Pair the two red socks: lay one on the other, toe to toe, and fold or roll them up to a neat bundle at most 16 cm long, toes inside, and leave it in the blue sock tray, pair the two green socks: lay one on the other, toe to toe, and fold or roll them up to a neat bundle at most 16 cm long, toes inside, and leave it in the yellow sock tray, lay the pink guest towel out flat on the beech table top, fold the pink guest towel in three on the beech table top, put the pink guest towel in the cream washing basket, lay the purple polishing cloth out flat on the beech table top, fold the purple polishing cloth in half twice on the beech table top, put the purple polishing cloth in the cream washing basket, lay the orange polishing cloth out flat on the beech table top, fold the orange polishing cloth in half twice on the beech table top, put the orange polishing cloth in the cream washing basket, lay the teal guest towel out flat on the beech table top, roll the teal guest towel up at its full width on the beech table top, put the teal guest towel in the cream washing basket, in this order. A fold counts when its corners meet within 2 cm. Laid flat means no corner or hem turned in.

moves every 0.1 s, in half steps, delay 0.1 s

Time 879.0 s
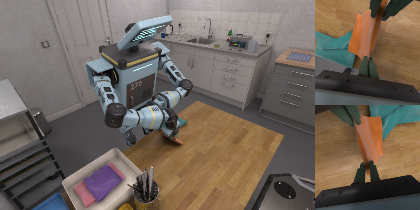C532 R517695454508597521570479568014e445618416 L497697474518598511432521429003e544638519

hold
hold
hold
hold
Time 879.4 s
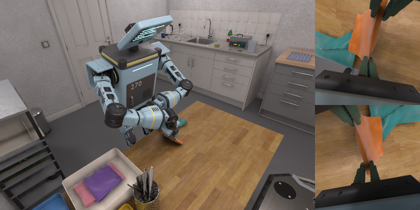C532 R517695454508597521570479568014e445618416 L497697474518598511432521429003e544638519

hold
hold
hold
hold
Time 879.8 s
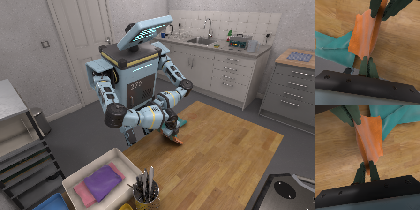C532 R517695454508597521570479568014e445618416 L497697474518598511432521429003e544638519

hold
hold
hold
hold
